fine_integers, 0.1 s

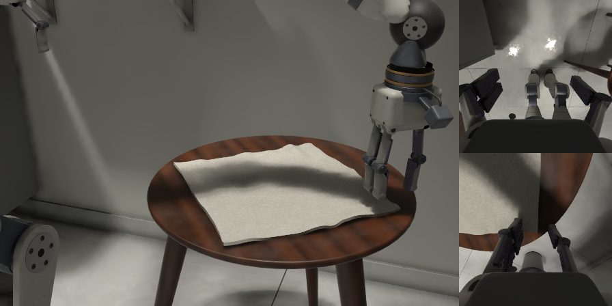R 254 -661 515, -2 2 -100, 60 -80 -3, 49. L 329 66 653, 0 0 -100, 0 -100 0, 120. Camera -475 -666 874, 86 31 -41, 33 -94 -2
25398,-66082,51532,-29577,-9831,160,4851,32909,6627,65259,31407,-12,5,12000

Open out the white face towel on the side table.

25385,-66265,49373,-29350,-9760,239,4852,32914,6605,65257,31416,-13,3,12000
